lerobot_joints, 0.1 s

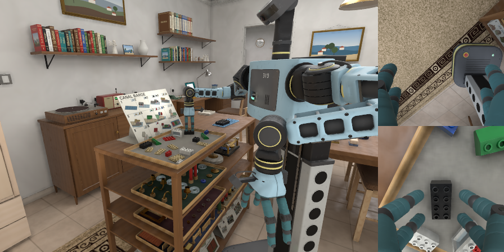R joints -47 59 45 114 -112 94 101, 288 -514 47, 0 0 -100, 18 98 0, 45, tips 19 -30 131, 19 32 132, -19 31 131, -19 -31 131. L joints 74 101 -95 137 -103 74 -52, 283 342 59, 0 0 -100, 0 -100 0, 112, tips 19 66 131, 19 -66 131, -19 -66 131, -19 66 131. Torso joints 729. Base. Camera 544 734 421, -19 -94 -27, -98 20 -2
{"right_j1.pos": -46.5, "right_j2.pos": 58.8, "right_j3.pos": 45.3, "right_j4.pos": 114.2, "right_j5.pos": -112.1, "right_j6.pos": 94.1, "right_j7.pos": 101.3, "right_grip.pos": 41, "right_thumb_x.pos": 18.8, "right_thumb_y.pos": -29.9, "right_thumb_z.pos": 131.3, "right_index_x.pos": 18.6, "right_index_y.pos": 31.6, "right_index_z.pos": 131.5, "right_middle_x.pos": -18.6, "right_middle_y.pos": 31.2, "right_middle_z.pos": 131.2, "right_ring_x.pos": -18.6, "right_ring_y.pos": -31.2, "right_ring_z.pos": 131.2, "left_j1.pos": 74.1, "left_j2.pos": 100.6, "left_j3.pos": -95.1, "left_j4.pos": 137.2, "left_j5.pos": -103.0, "left_j6.pos": 74.0, "left_j7.pos": -51.7, "left_grip.pos": 100, "left_thumb_x.pos": 18.5, "left_thumb_y.pos": 66.1, "left_thumb_z.pos": 131.0, "left_index_x.pos": 18.6, "left_index_y.pos": -66.1, "left_index_z.pos": 131.0, "left_middle_x.pos": -18.6, "left_middle_y.pos": -66.1, "left_middle_z.pos": 131.0, "left_ring_x.pos": -18.6, "left_ring_y.pos": 66.1, "left_ring_z.pos": 131.0, "t1.pos": 729.4, "forward.pos": 0.0, "left.pos": 0.0, "turn_left.pos": 0.0}

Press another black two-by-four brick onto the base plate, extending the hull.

{"right_j1.pos": -46.3, "right_j2.pos": 58.9, "right_j3.pos": 42.2, "right_j4.pos": 112.8, "right_j5.pos": -113.3, "right_j6.pos": 91.2, "right_j7.pos": 101.0, "right_grip.pos": 37, "right_thumb_x.pos": 18.8, "right_thumb_y.pos": -28.9, "right_thumb_z.pos": 131.3, "right_index_x.pos": 18.6, "right_index_y.pos": 30.6, "right_index_z.pos": 131.5, "right_middle_x.pos": -18.6, "right_middle_y.pos": 30.2, "right_middle_z.pos": 131.2, "right_ring_x.pos": -18.6, "right_ring_y.pos": -30.2, "right_ring_z.pos": 131.2, "left_j1.pos": 74.1, "left_j2.pos": 100.6, "left_j3.pos": -95.1, "left_j4.pos": 137.2, "left_j5.pos": -103.0, "left_j6.pos": 74.0, "left_j7.pos": -51.7, "left_grip.pos": 100, "left_thumb_x.pos": 18.5, "left_thumb_y.pos": 66.1, "left_thumb_z.pos": 131.0, "left_index_x.pos": 18.6, "left_index_y.pos": -66.1, "left_index_z.pos": 131.0, "left_middle_x.pos": -18.6, "left_middle_y.pos": -66.1, "left_middle_z.pos": 131.0, "left_ring_x.pos": -18.6, "left_ring_y.pos": 66.2, "left_ring_z.pos": 131.0, "t1.pos": 729.4, "forward.pos": 0.0, "left.pos": 0.0, "turn_left.pos": 0.0}
